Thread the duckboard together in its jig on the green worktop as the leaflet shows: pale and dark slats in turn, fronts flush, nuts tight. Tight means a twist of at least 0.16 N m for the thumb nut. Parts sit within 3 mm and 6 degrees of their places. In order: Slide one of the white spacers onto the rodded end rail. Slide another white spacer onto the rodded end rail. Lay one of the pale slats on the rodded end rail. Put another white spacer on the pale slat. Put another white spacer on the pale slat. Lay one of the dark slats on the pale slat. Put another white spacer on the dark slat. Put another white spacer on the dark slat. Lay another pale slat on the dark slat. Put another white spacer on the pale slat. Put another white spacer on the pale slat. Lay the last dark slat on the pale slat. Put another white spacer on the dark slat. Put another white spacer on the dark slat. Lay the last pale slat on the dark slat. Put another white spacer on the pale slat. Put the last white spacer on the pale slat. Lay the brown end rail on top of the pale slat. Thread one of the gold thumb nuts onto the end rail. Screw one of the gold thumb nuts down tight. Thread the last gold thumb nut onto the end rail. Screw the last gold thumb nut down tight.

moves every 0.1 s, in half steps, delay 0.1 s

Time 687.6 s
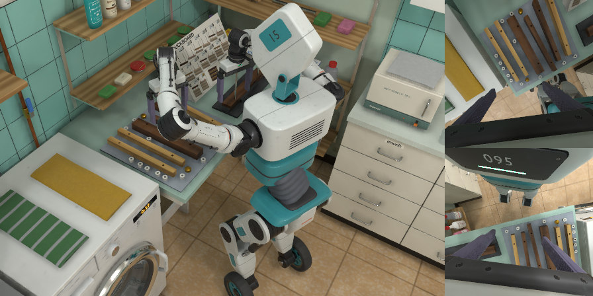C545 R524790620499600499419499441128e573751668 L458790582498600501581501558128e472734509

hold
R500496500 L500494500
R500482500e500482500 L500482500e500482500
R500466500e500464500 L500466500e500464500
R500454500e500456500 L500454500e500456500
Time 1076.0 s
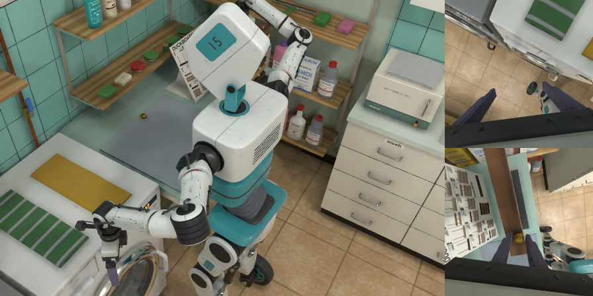C545 R528781692501600499570499428036e587745655 L428831443499600498492502600128e489730415

R500498500500390500500
R500500500500390500500
R500500500500390500500
R500500500500390500500
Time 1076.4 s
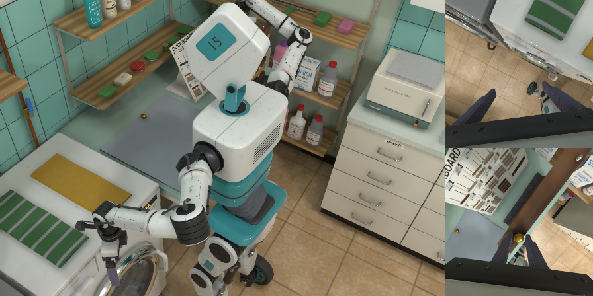C545 R527781692501600500600499504036e587745655 L428831443499600498492502600128e489730415

R500500500500390500500e502496499
R500500500500390500500
R500500500500390500500
R500500500500390500500
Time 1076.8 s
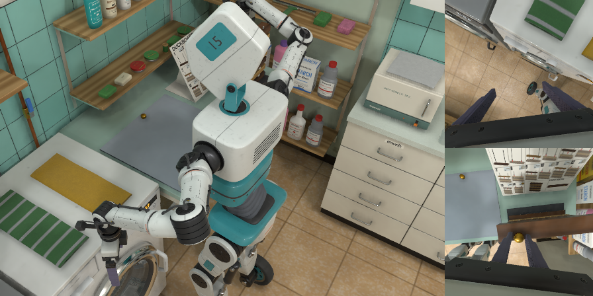C545 R526781690501600501564499577036e587745655 L428831443499600498492502600128e489730415

R498500501500390500500
R500500500500390500500
R500500500500390500500e501496497
R501500502500390500500
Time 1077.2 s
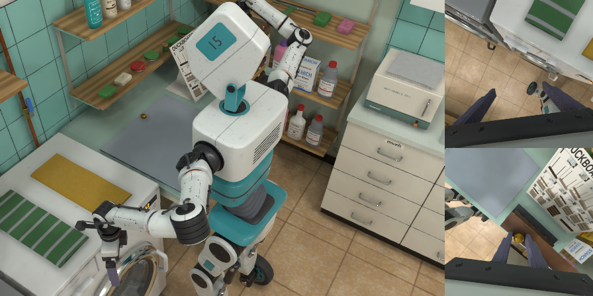C545 R527781689500600501486499599036e587746655 L428831443499600498492502600128e489730415

R501498502500390500500
R500500500500390500500
R500500500500390500500
R500500500500390500500e500496500
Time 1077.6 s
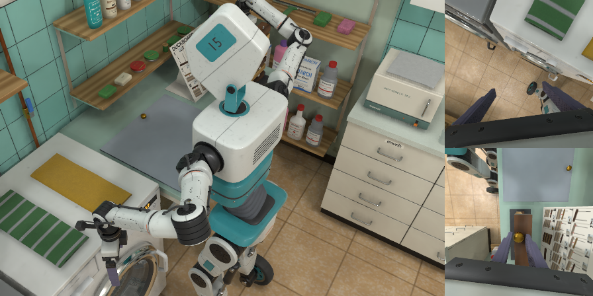C545 R528781689499600501417499555036e587746655 L428831443499600498492502600128e489731415

R500500500500392500500
R500500500500402500500
R500502500499440498500
hold
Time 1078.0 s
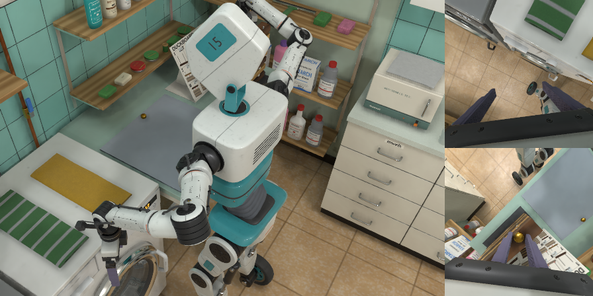C545 R530781690499600500401499484036e587746655 L428831443499600498492502600128e489730415

hold
R500500500500500500487
hold
hold
hold
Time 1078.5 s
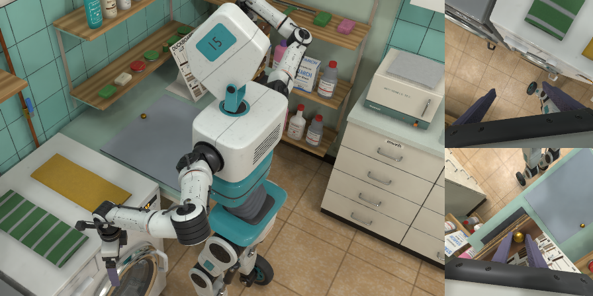C545 R530781690499600499402499480032e586746655 L428831443499600498492502600128e489730415

R500500500502512499500
R500500500502552499500
R499500498500590500500
R499498498500608500500e503496498
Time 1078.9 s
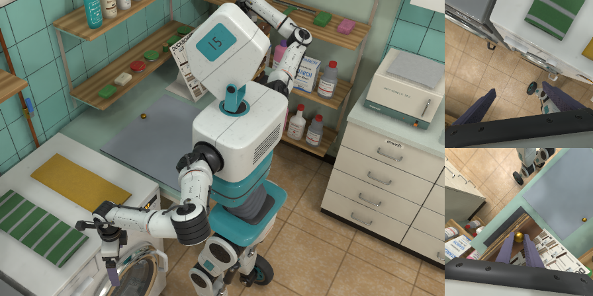C545 R530781690500600500400500497026e586746655 L428831443499600498492502600128e489730415

R499498498501610502500
R499498498501610502500
R499500498498610501500
R497498499498610501500e501496497
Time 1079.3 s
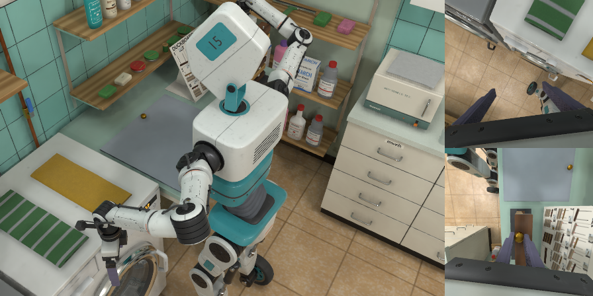C545 R528781689500600501430499572026e587746655 L428831443499600498492502600128e489730415

R497498499501610502500
R498498501501610502500
R498500501500610500500
R498500501500610500500e502494499
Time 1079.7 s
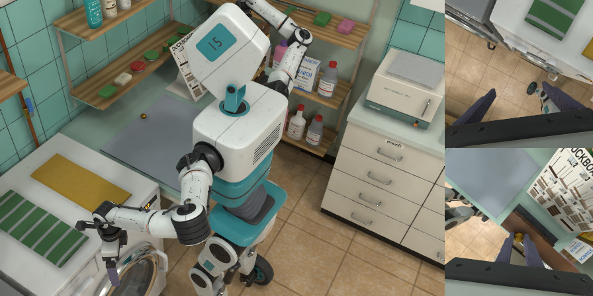C545 R527781689500600501506499600026e587746655 L428831443499600498492502600128e489730415

R498500501500610500500
R498500501500610500500
R499500503502610499500
R501500502502610499500
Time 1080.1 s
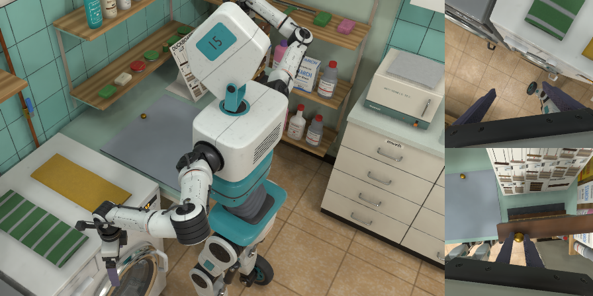C545 R526781691501600500578500562026e587745655 L428831443499600498492502600128e489730415

R500500500500610500500e503496498
R500500500500610500500
R500500500500610500500
R500500500500610500500
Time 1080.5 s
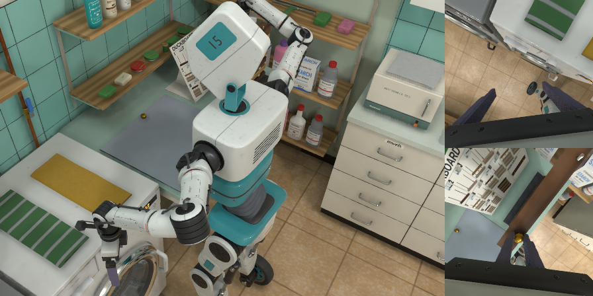C545 R527781692501600500599499483026e587745655 L428831443499600498492502600128e489730415

R500500500500610500500
R498500501500610500500e501494497
R498500501500600500500
R498500501500560500500
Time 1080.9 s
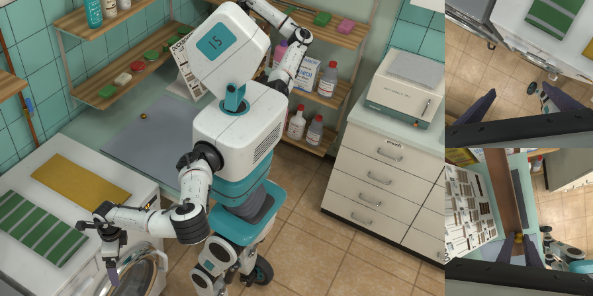C545 R529781692500600499554499416026e587745655 L428831443499600498492502600128e489730415

hold
hold
R498500501500500500510
hold
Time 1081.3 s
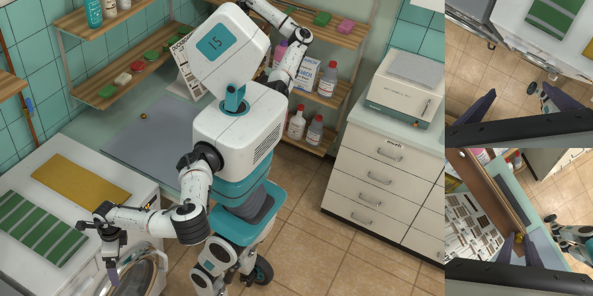C545 R529781692500600499529499404026e587745655 L428831443499600498492502600128e489730415

hold
hold
hold
R502500499500470500500
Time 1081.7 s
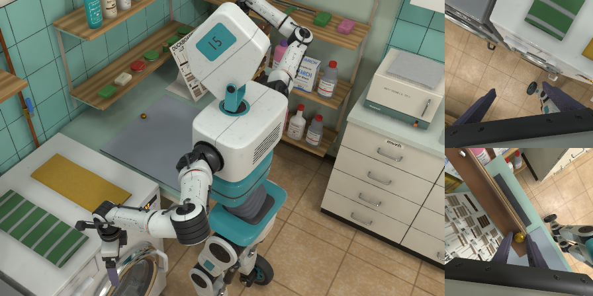C545 R529781692500600499529499404036e587744655 L427831443499600498492502600128e489730415

R502500499500426500500
R500500500500398500500
R500500500500390500500
R500500500500390500500e502498499
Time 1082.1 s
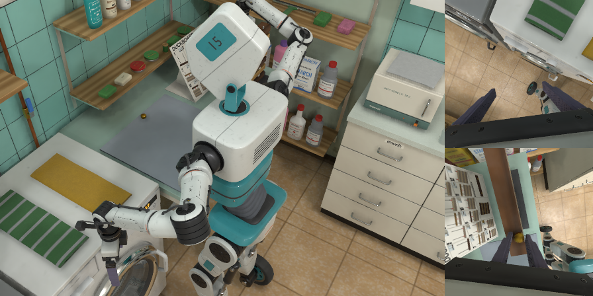C545 R528781692500600499570499428036e587745655 L428831443499600498492502600128e489730415

R502500499500390500500
R500500500501390502500
R500502500500390500500
R500500500500390500500
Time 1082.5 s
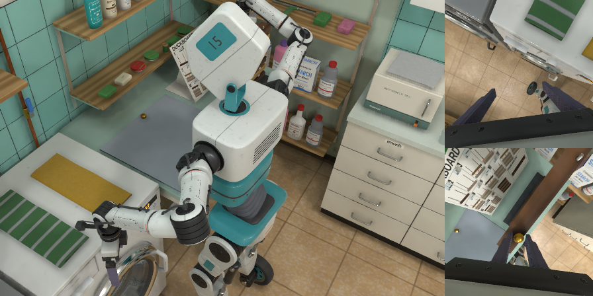C545 R527781692501600500600499504036e587745655 L428831443499600498492502600128e489730415

R500500500500390500500e501496497
R500500500500390500500
R499498498501390502500
R500500500500390500500
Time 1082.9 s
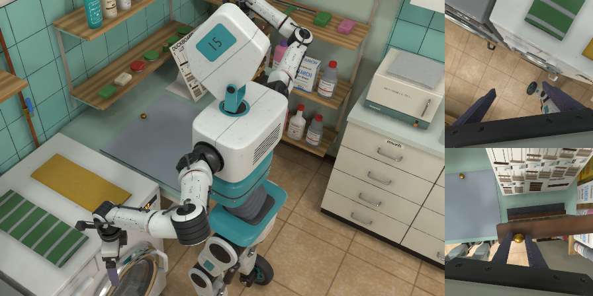C545 R526781690501600501564499577036e587745655 L428831443499600498492502600128e489731415

R500500500500390500500
R500500500500390500500e502496499
R500500500500392500500
R498500501500392500500
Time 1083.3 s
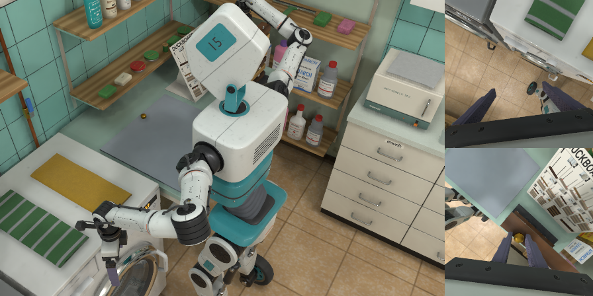C545 R527781689500600501485499599036e587746655 L427831443499600498492502600128e489730415

R500500500500390500500
R500500500500390500500
R500500500500390500500
R500500500500390500500e502496499
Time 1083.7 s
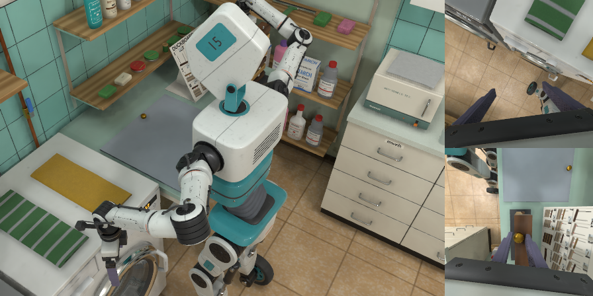C545 R528781689499600501417499556036e587746655 L428831443499600498492502600128e489730415

R500500500500390500500
R500500500500418500500
R502502499500464500500
hold
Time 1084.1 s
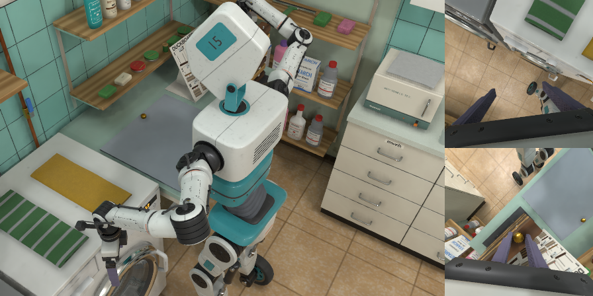C545 R529781689499600500401499488036e587746655 L428831443499600498492502600128e489730415

R500500500500500500487
hold
hold
hold
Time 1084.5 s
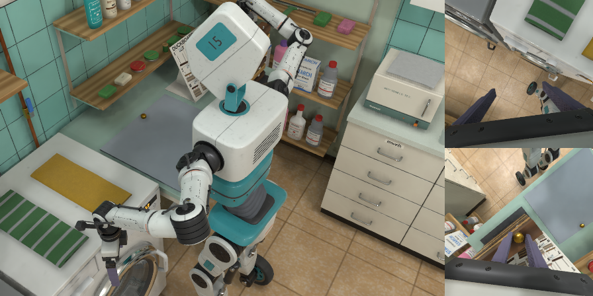C545 R530781689499600500402499480030e587746655 L428831443499600498492502600128e489730415

hold
R500500500500530500500
R498500501500574500500
R499500503500602500500
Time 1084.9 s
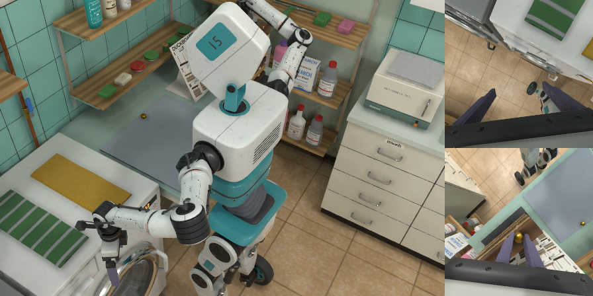C545 R530781689499600500401499483026e587746655 L428831443499600498492502600128e489730415

R501500502500610500500e501494497
R501500502500610500500
R501500502500610500500
R501500502500610500500
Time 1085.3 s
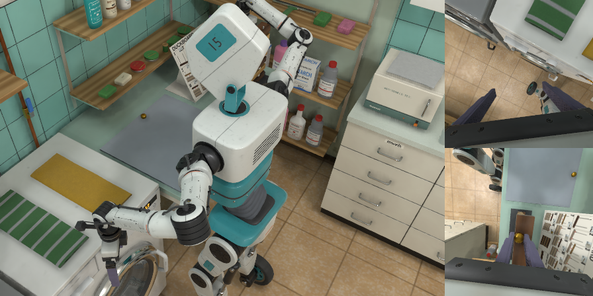C545 R528781689499600500423499564026e587746655 L428831443499600498492502600128e489731415

R501500502500610500500
R501500502500610500500
R501500502500610500500e502494499
R501500502500610500500
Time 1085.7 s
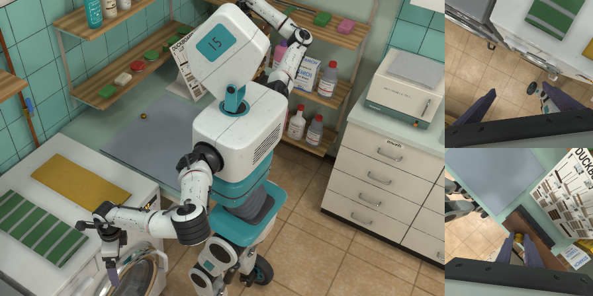C545 R527781689500600501496499600026e587746655 L428831443499600498492502600128e489731415

R500500500500610500500
R500500500500610500500
R500500500500610500500
R500500500500610500500e499494498
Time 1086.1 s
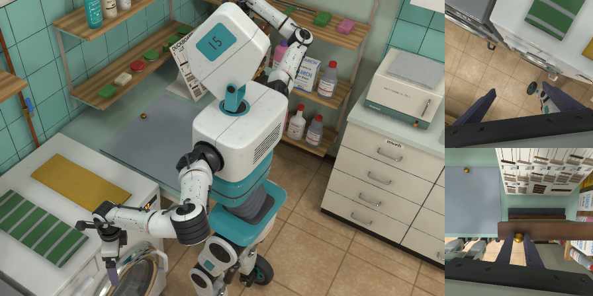C545 R526781690500600501564499577026e587746655 L428831443499600498492502600128e489730415

R500500500500610500500
R501500502500610500500
R499500503500610500500
R499500503500610500500
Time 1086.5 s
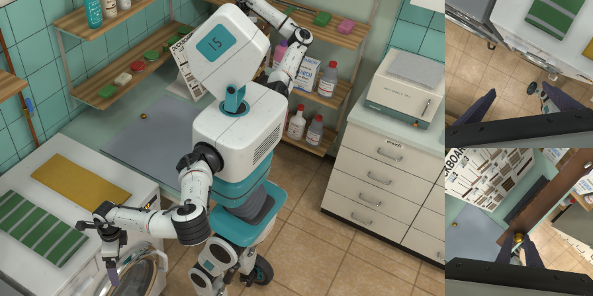C545 R527781692501600500600499494026e587745655 L428831443499600498492502600128e489731415

R499500503500610500500e502494499
R499500503500612500500
R501500502500610500500
R501500502500580500500
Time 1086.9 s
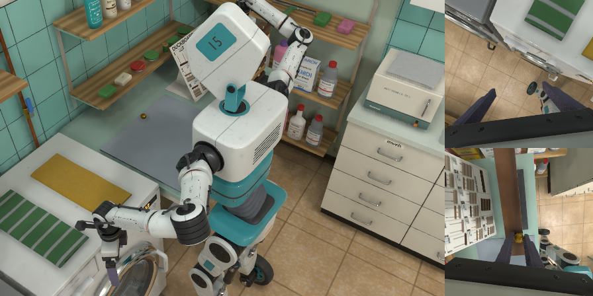C545 R528781692501600499562499422026e587745655 L427831443499600498492502600128e489730415

R499500503500536500500
hold
hold
R501500502500500500515
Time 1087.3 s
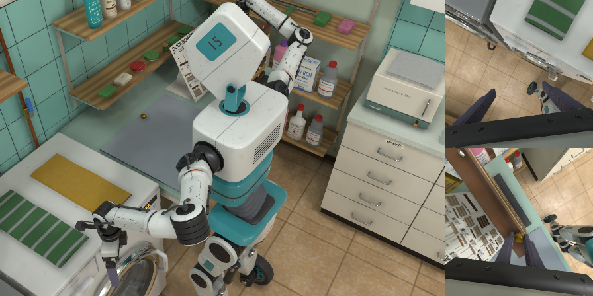C545 R529781692500600499529499404026e587745655 L428831443499600498492502600128e489730415

R501500502500500500509
hold
hold
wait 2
R500500500500488500500
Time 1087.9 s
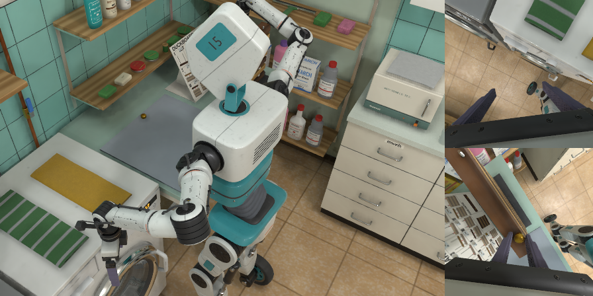C545 R529781692500600499529499404035e587745655 L428831443499600498492502600128e489730415

R499500498500448500500
R499500498500410500500e502496499
R500500500500394500500
R500498500501390502500
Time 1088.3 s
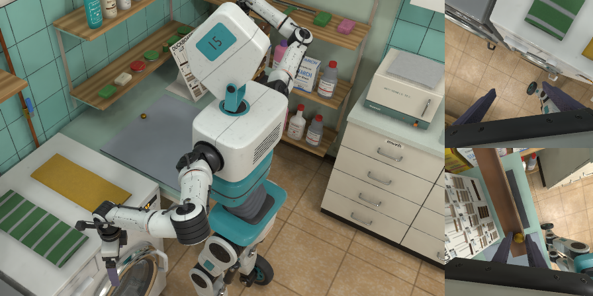C545 R528781692501600499562499421035e587745655 L428831443499600498492502600128e489730415

R501502502500390500500
R501500502500390500500
R500500500500390500500e501498497
R499500498501390502500
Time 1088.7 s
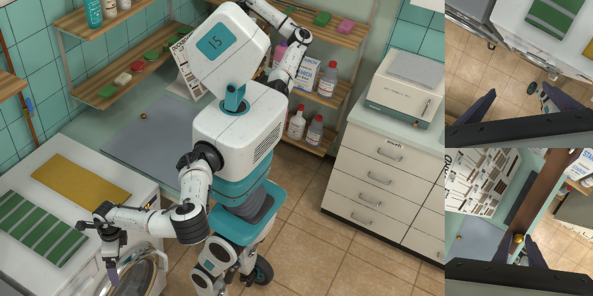C545 R527781692501600500600499493035e587746655 L428831443499600498492502600128e489730415

R499498498501390502500
R500500500502390499500
R501502502500390500500
R500500500500390500500e502496499
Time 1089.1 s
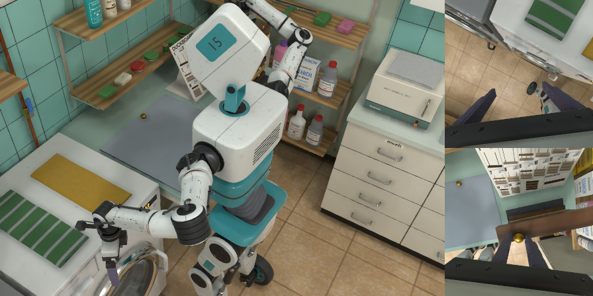C545 R526781691500600501572499570035e587746655 L428831443499600498492502600128e489730415

R500500500500390500500
R499498498500390500500
R500500500500390500500
R500500500500390500500
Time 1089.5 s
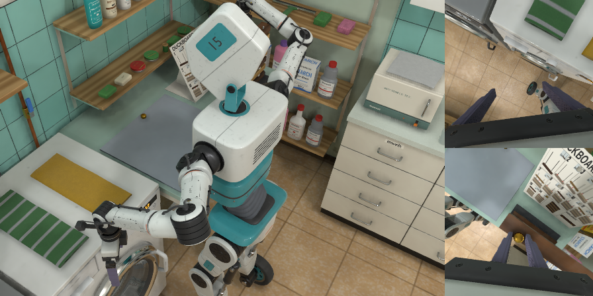C545 R527781689500600501496499600035e587746655 L428831443499600498492502600128e489730415

R500500500500390500500
R500500500500390500500e502496499
R501502502500392500500
R500500500500390500500
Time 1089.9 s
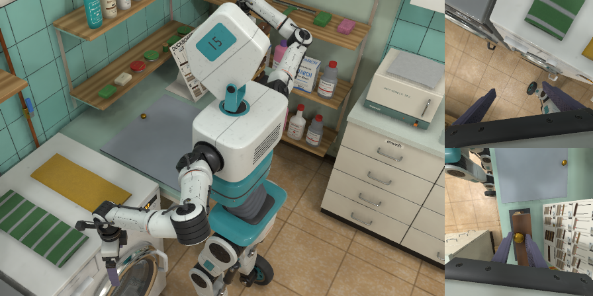C545 R528781689499600500423499564035e587746655 L427831443499600498492502600128e489730415

R500500500500390500500
R500500500500402500500
R500500500502442499500
R500500500502480499500
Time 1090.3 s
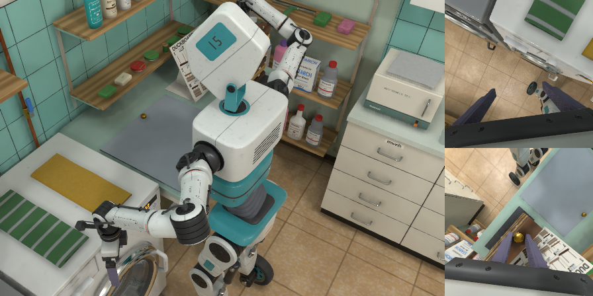C545 R530781689499600500401499489035e587747656 L428831443499600498492502600128e489730415

hold
R500500500500500500487
hold
hold
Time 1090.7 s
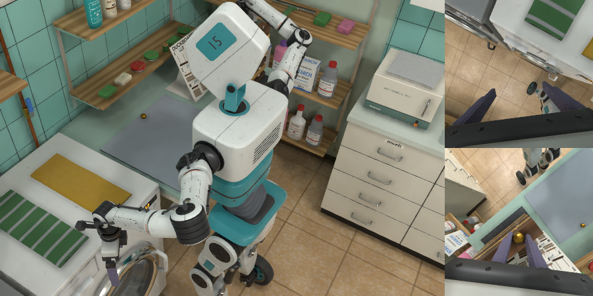C545 R530781690499600500402499480035e587747656 L428831443499600498492502600128e489730415

hold
R500500500500512500500
R500500500500552500500e501492497
R498500501498590501500
